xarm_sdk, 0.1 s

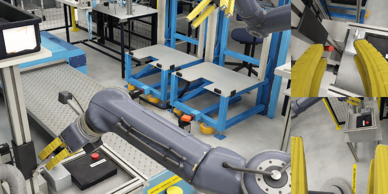R 446 -246 1211, 47 77 -44, 65 -63 -42, 110. L 849 135 959, 64 -28 -72, -49 -87 -9, 51. Camera 616 843 1478, 2 -89 -45, -100 -2 1
right.set_servo_cartesian([445.9, -246.4, 1210.6, -136.2, -52.6, 8.3])
right.set_gripper_position(849)
left.set_servo_cartesian([849.2, 134.5, 959.4, -172.7, -43.6, -34.5])
left.set_gripper_position(393)

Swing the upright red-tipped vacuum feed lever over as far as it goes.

right.set_servo_cartesian([445.9, -246.6, 1210.6, -136.2, -52.6, 8.3])
left.set_servo_cartesian([844.3, 126.2, 952.4, -172.9, -43.6, -34.6])
left.set_gripper_position(384)
